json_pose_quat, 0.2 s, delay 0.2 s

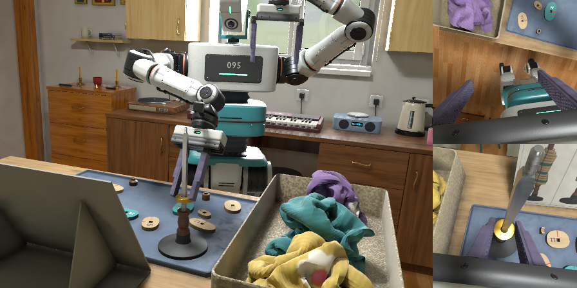R 691 -140 149, 53 -23 -82, -39 -92 0, 38. L 281 120 454, 0 0 -100, 0 -100 0, 128. Base. Camera 1606 -98 514, -97 3 -25, 2 100 4
{"right": {"position": [0.691, -0.140, 0.149], "rotation": [0.061, 0.935, -0.191, 0.294], "gripper": 0.038}, "left": {"position": [0.281, 0.120, 0.454], "rotation": [0.000, 1.000, 0.000, 0.000], "gripper": 0.128}, "base": [0.000, 0.000, 0.000]}

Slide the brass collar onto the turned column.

{"right": {"position": [0.691, -0.139, 0.126], "rotation": [0.060, 0.935, -0.190, 0.294], "gripper": 0.033}, "left": {"position": [0.280, 0.120, 0.455]}}
